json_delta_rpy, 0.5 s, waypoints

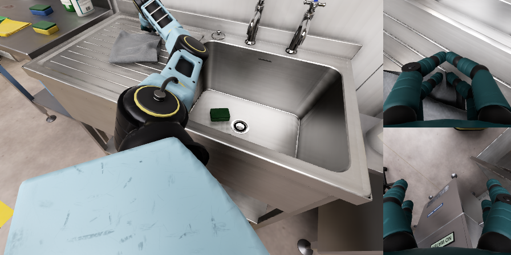R 418 -242 1033, 0 0 -100, 0 100 0, 112, tips 19 -66 131, 19 66 131, -19 66 131, -19 -66 131. L 197 930 947, 15 74 -65, 98 -21 -1, 0, tips 19 4 132, 19 -7 132, -19 -14 131, -19 6 132. Camera 78 71 1301, 20 56 -80, 94 -34 0

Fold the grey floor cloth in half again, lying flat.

{"right": {"rotation": {"roll": 0.1, "pitch": 0.0, "yaw": 0.0}, "thumb": {"thumb_x": 0.0, "thumb_y": 0.1, "thumb_z": 0.0}, "index": {"index_x": 0.0, "index_y": -0.1, "index_z": 0.1}, "middle": {"middle_x": 0.0, "middle_y": -0.1, "middle_z": 0.0}, "ring": {"ring_x": 0.0, "ring_y": 0.1, "ring_z": 0.0}}, "left": {"position": {"x": 0.5, "y": 0.0, "z": 0.1}, "rotation": {"roll": 0.0, "pitch": 0.0, "yaw": 0.1}, "grip": 0.27, "thumb": {"thumb_x": 0.0, "thumb_y": 18.8, "thumb_z": -1.2}, "index": {"index_x": 0.0, "index_y": -16.0, "index_z": -1.6}, "middle": {"middle_x": 0.0, "middle_y": -10.5, "middle_z": -0.1}, "ring": {"ring_x": 0.0, "ring_y": 17.8, "ring_z": -0.9}}}
